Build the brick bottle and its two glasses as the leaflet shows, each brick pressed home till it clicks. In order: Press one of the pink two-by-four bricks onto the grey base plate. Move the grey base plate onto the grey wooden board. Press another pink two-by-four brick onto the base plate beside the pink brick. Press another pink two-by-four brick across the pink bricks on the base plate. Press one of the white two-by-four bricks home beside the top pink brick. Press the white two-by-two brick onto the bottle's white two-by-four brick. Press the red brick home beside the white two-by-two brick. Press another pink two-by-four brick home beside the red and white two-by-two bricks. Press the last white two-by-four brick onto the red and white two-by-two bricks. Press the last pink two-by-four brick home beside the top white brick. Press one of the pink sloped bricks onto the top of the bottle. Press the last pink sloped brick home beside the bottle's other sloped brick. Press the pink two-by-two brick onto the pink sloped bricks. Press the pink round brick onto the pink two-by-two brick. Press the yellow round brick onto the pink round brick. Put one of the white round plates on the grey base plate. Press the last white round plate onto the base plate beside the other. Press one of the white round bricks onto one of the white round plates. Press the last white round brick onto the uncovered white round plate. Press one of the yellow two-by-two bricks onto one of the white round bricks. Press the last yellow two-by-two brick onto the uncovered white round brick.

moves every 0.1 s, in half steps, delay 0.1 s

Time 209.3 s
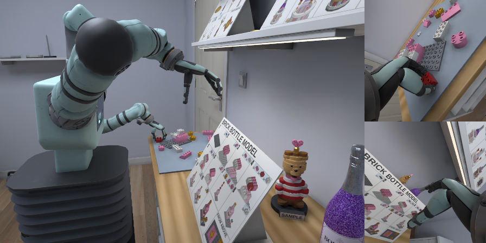C517 R510532414521595476597476492081t513490603i518589604m503589605e464499353 L462622563500600500400500500026t513480604i517442605m504442605e371602557

Lt501487497i500508498m500505498
Lt500492499i500505499m500504499
Lt500495499i500503499m500503499
Lt500495499m500502499
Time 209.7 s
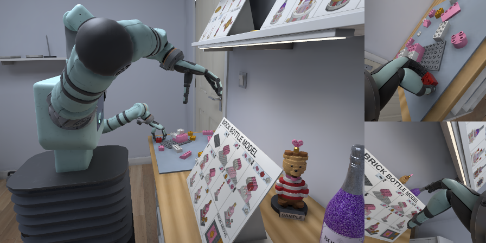C517 R510532414521595476597476492081t513490603i518589604m503589605e464499353 L462622563500600500400500500028t513482604i518441605m504442605e371603557

Lt500496499i500502500
Lt500493499i500503500m500503499
L498494501t501488498i500506499m500504499
L498476501t501486497i500508498m500505499
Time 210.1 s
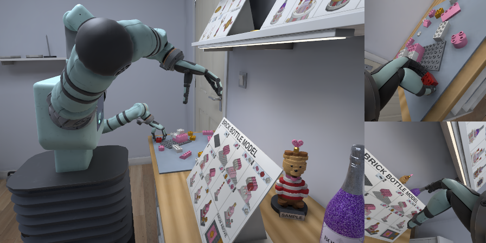C517 R510532414521595476597476492081t513490603i518589604m503589605e464499353 L462621563500600500400500500028t513481604i518441605m503441605e371602557

L496454501500502500500t501487497
L496448499500514500500t501489498e509476537
L497450499500524500500i500506499
L500454500500528500500t500490498
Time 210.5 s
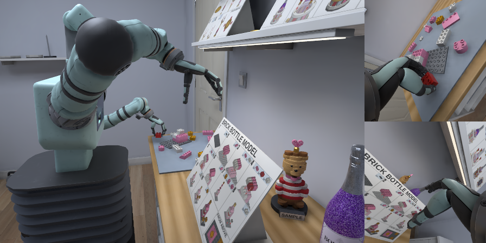C517 R510532414521595476597476492081t513490603i518589604m503589605e464499353 L462611563500600500400500510027t513481604i518441605m503442605e373597565

L501454502500530500500t500491498i500505499m500504499
L504454501498530501500t500492498i500504499
L511456500498530501500t500493499m500503499e528468541
L517460500500530500500t500494499
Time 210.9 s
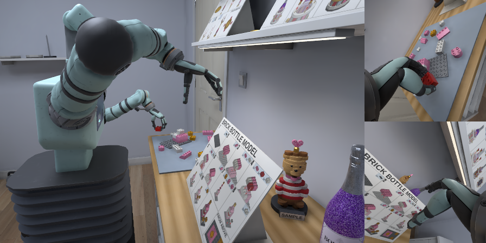C517 R510532414521595476597476493081t513490603i518589604m503589605e464499353 L463602563499600500405499532028t513481604i518441605m503441605e377589575

L523464498500530500500t500493499
L531472497498530501500t501492498
L537480497498530501500t501491498m500504499
L541488496500530500500e560492513
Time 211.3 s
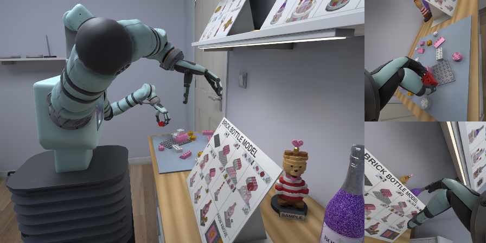C517 R510532414521595476597476493081t513490603i518589604m503589605e464499353 L470596563499600500415499553028t513482604i518441605m503442605e387583581

L541494496502530499500t500490498i499506499
L543498495500530500500t500489498
L542502493499530498500
L541508496499528498500
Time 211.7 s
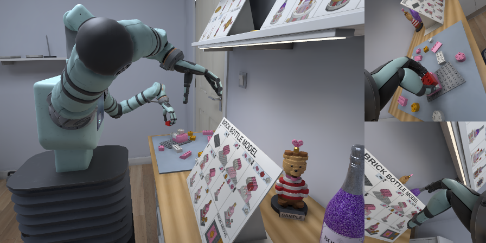C517 R511532414521595476597476493081t513490603i518589604m503589605e464499353 L480597562499600500430499571027t513481604i517441605m503441605e400582583

L539516497500524500500t501491498
L526524497502514499500t500492499i500505499
L510528498t500493499e512524481
L499518498i500504499
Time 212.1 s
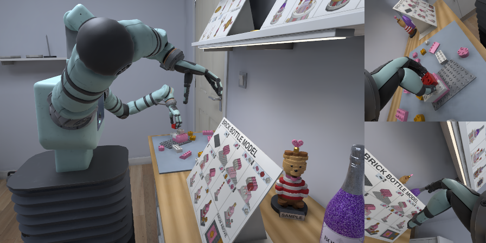C517 R511532414521595476597476493081t513490603i518589604m503589605e464499353 L486602562498600500439499579028t513482604i518441605m503442605e407584580

Lt500493499m500503499
L497498499t500494499i500503499
hold
Lt500493499
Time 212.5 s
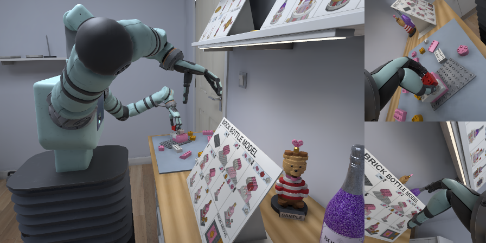C517 R510532414521595476597476492081t513490603i518589604m503589605e464499353 L486603562499600501439499579028t513482605i518441605m503442605e407585579

Lt500492498
Lt500491498i500504499
Li500505499
Lt500490498i500506499m501504499
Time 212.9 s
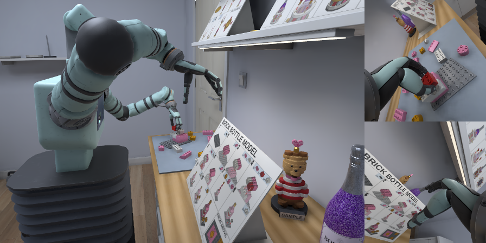C517 R511532414521595476597476492081t513490603i518589604m503589605e464499353 L486603562499600501439499579027t513481604i518441605m503441605e407585579

Lt500489498i500507499m501505499
L498502501500502500500
L499508503499506498500i500506499
L499512503t501491498i500505499m500504499
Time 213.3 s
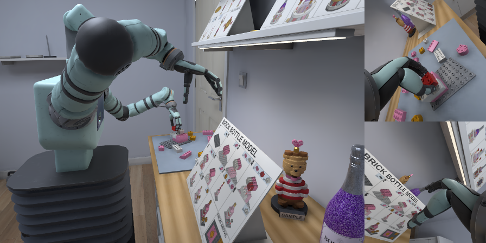C517 R510532414521595476597476492081t513490603i518589604m503589605e464499353 L486604562499600500440499580027t513481604i518442605m504442606e407586579

L501514502500502500500t501493499i500504500
L501514502t501494499i500503500m500503499
L500512500t500495499i499502499
L498508501t500496499m500502499
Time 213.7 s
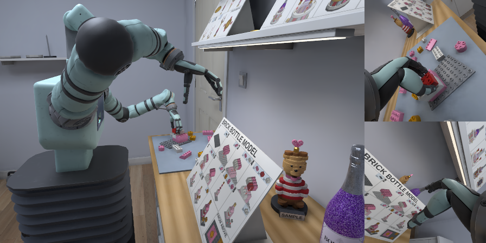C517 R510532414521595476597476493081t513490603i518589604m503589605e464499353 L487608563499600500441499581028t513482604i518441606m504442606e407587578

Lt500497499i500501499
Lt500494499i500502500
Lt500490498i500505499m500504499
Lt501485497i500509498m500506498
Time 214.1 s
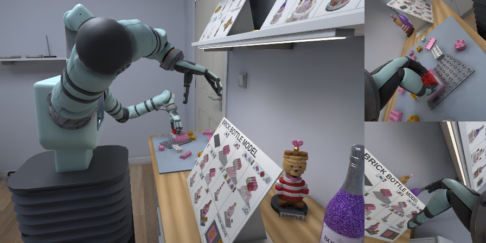C517 R510532414521595476597476492081t513490603i518589604m503589605e464499353 L487609563499600500441499581028t513482604i518441605m504441605e407588578

Lt501483496i500510498
Lt501485497i500509498
L497494499t501487497i499508498
Lt501489498i499507499m500505499
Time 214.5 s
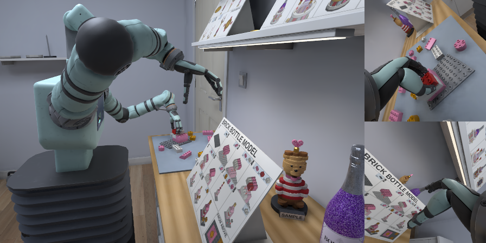C517 R510532414521595476597476492081t513490603i518589604m503589605e464499353 L487608563499600500441499581027t513481604i518441605m504442605e407588578

Lt500490498i500505499m500504499
L499498498t500492498i500505499
Lt500493499i500504499m500503499
Lt500495499i500503499
